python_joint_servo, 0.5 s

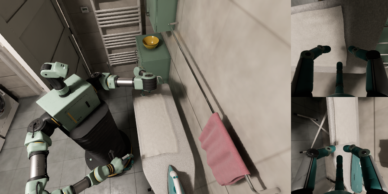R joints 95 37 -129 114 7 -6 129, 477 -17 975, 23 78 -58, 86 12 50, 25, tips 0 -20 146, 17 10 147, -18 10 146. L joints 102 18 112 132 81 85 -19, 220 508 961, 17 2 -99, -92 37 -15, 53, tips 0 35 147, 30 -17 146, -30 -17 146. Torso joints 442. Camera 746 -144 2005, -38 47 -80, 81 58 -4
right.servo_j([1.665, 0.646, -2.252, 1.990, 0.128, -0.099, 2.251])
right.gripper.move(0.025)
right.move_thumb(0.000, -0.020, 0.146)
right.move_index(0.017, 0.010, 0.147)
right.move_middle(-0.018, 0.010, 0.146)
left.servo_j([1.774, 0.317, 1.962, 2.309, 1.414, 1.488, -0.334])
left.gripper.move(0.053)
left.move_thumb(0.000, 0.035, 0.147)
left.move_index(0.030, -0.017, 0.146)
left.move_middle(-0.030, -0.017, 0.146)
torso.move(0.442)

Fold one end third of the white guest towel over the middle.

right.move_index(0.018, 0.011, 0.147)
right.move_middle(-0.017, 0.011, 0.146)
left.servo_j([1.664, 0.148, 1.987, 2.150, 1.367, 1.397, -0.295])
left.move_index(0.030, -0.018, 0.146)
